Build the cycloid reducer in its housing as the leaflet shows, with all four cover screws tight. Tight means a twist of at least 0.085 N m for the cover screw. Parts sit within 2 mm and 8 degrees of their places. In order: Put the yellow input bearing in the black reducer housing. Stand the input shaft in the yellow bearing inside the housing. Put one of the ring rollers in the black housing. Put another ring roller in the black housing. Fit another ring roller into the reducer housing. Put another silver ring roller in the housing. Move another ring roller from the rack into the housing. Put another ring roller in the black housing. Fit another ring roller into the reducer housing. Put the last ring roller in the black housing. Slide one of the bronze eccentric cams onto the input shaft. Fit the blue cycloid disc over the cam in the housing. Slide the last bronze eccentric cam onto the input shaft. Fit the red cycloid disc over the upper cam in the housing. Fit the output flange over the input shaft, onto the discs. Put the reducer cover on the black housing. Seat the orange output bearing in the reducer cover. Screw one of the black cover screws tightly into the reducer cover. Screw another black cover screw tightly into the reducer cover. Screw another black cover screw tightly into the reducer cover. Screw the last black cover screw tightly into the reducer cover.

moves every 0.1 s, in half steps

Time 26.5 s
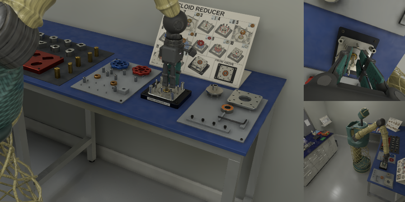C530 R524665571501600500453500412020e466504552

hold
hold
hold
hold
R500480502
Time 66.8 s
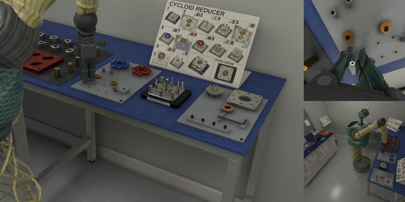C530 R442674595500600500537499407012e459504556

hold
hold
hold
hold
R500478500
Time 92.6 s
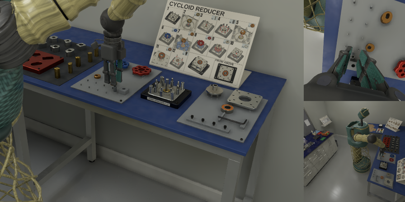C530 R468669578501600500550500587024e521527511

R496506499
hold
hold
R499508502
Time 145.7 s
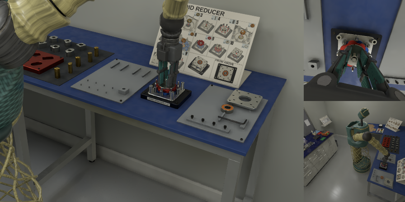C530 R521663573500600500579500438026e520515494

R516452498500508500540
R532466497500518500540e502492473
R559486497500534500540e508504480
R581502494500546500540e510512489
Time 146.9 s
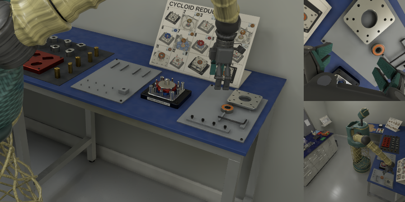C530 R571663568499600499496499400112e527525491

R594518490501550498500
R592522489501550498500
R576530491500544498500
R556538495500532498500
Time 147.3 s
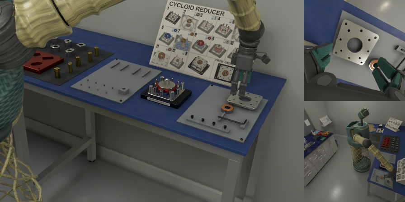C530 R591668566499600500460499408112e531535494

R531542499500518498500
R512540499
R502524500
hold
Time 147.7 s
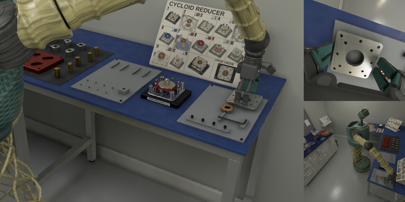C530 R596676566499600499452499412112e533542498

hold
hold
hold
hold
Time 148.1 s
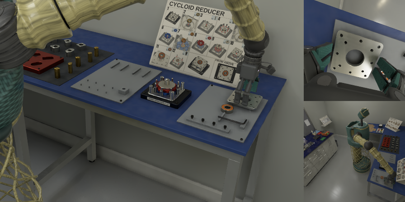C530 R596676566500600500453500412112e532542498

R501502504495500503500e501512506
R501504506491500504500
R501508506491500504500
R499508502491500504500
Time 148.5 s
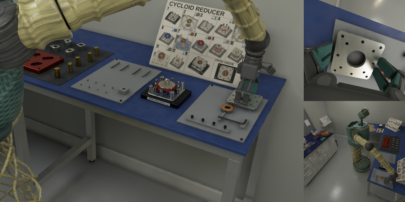C530 R596678567497600494453493412112e533545501

R497504497
R496498493
R496498491504500499500
R495500495506500499500
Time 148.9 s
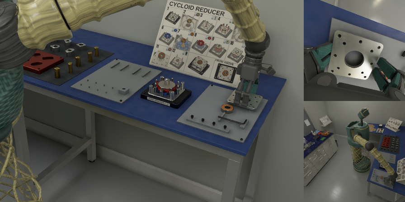C530 R596678565496600494453493412112e533545501

R497504497507500496500
R498506499509500494500
R496506499509500494500
R496508499507500496500
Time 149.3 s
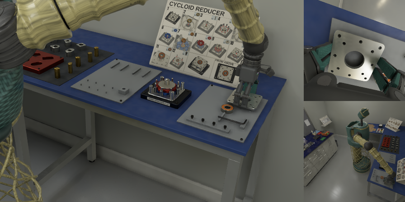C530 R595679565500600500453500412112e533543498

R498510499
hold
hold
R500502500502500500490
R500502500502500500490
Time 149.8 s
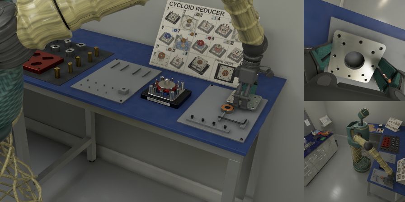C530 R595679565500600501453501412112e533543496

R500502500500500500490
hold
R500500500
R500486500
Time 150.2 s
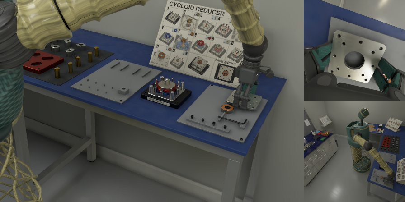C530 R595679565500600501452501412112e533543496

R500468500
R500452500
R498452500e495476487
R498468500
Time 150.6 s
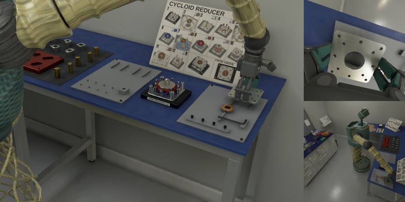C530 R595671565500600501453501412112e532538494

R500490500
hold
hold
hold
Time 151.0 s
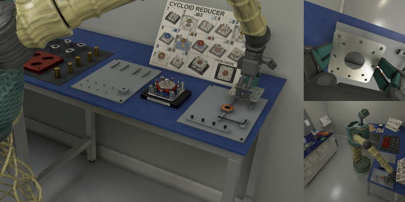C530 R595671565500600501453501412112e532538494

hold
R498496500
R498496500
hold
hold
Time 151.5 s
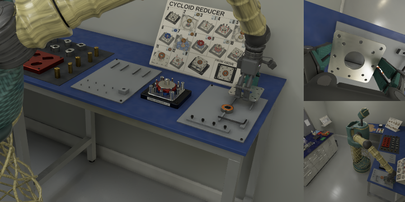C530 R595670564500600501453501412112e532537494

R474492504
R450488507
R427482511
R411478513e475450506
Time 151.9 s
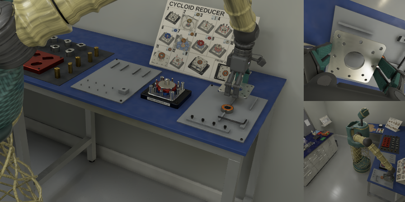C530 R583668566501600502453502412112e529531495

R404478512e471446507
R400480511e466446512
R402480512e465450516
R403480514
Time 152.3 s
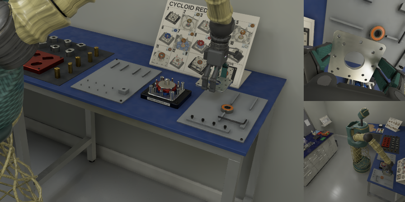C530 R562664569501600501453502412112e521519497

R403480514
R400480513499500502500
R400482513e460458524
R402484512e460462524
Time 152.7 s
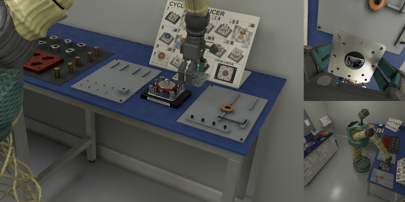C530 R540660571500600501452501412112e511508504

R408488511e459464528
R414492510e462472529
R430504508
R448520504
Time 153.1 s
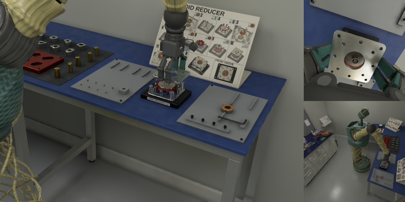C530 R523661573500600501453501412112e502502511

R470532505
R487538505
R497524503
R500506500
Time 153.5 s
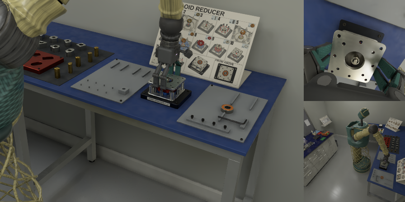C530 R521667574500600501452500412112e502505517

hold
hold
hold
hold
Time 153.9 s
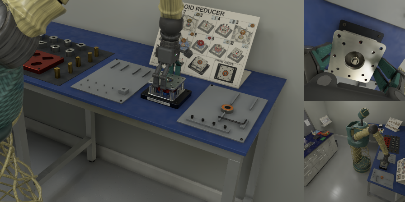C530 R521667574500600501453501412112e502505517

R500500500
R502500500
hold
hold
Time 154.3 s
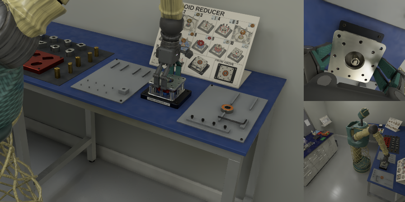C530 R521667574500600501453501412112e502505517

R498498500
hold
hold
R500500498
R497502497
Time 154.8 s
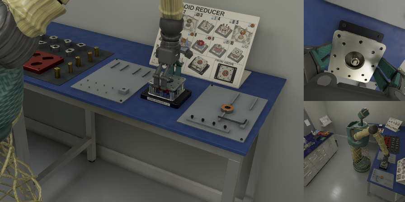C530 R521668574500600501453501412112e502505517

R497506497
R498506499
R498504500
hold
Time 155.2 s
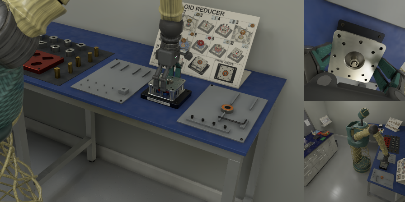C530 R521669573500600501452501412112e502506518

hold
hold
R498500500
R498504499
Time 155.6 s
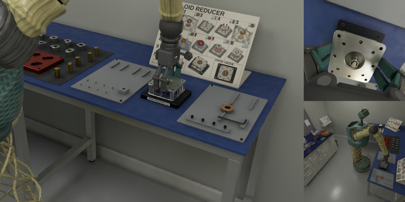C530 R521669573500600501452501412112e502506518

R498504499
hold
hold
R498502500498500500514
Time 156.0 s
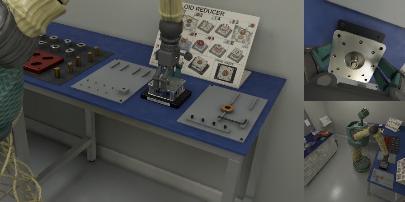C530 R521669573500600501452501412112e502506518

hold
hold
R503502497
R509502494
R518498488e519506475
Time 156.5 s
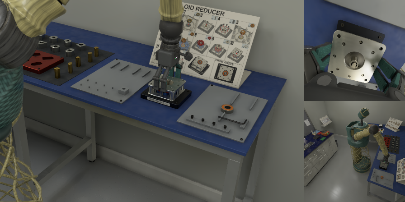C530 R521670573500600501452500412112e502506518

R525494484e520504471
R530490481e514498472
R532488480e512496473
R528486481e514496470
